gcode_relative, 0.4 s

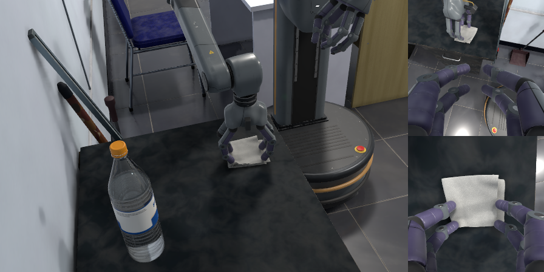R 588 -456 26, -4 0 -100, 17 98 -1, 72, tips 22 -46 176, 22 46 176, -22 46 176, -22 -46 176. L 446 -173 240, 12 -57 -81, -98 -20 0, 23, tips 22 21 176, 22 -21 176, -22 -21 176, -22 21 176. Camera 1479 -692 817, -78 11 -62, 21 97 -10

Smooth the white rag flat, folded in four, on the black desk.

T1 G91 G1 X0.2 Y-0.2 Z-4.2 A0.0 B0.0 C0.0 S72.9
T2 G91 G1 X0.0 Y0.0 Z0.0 A0.0 B0.0 C0.0 S22.5
